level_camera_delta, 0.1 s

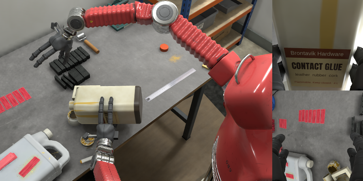R -326 969 961, -56 82 -13, 60 51 62, 126, tips 18 -74 147, 18 74 147, -18 74 147, -18 -74 147. L -72 1075 785, 5 0 100, -12 -99 0, 121, tips 18 68 147, 18 -69 147, -18 -68 147, -18 68 147. Camera 1206, 3 77 64, 100 -4 0

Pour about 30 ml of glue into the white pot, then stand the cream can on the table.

R500500500t500500500i500500500m500500500r500500500 L500499500501500501485t500471503i500548502m500548502r500452501
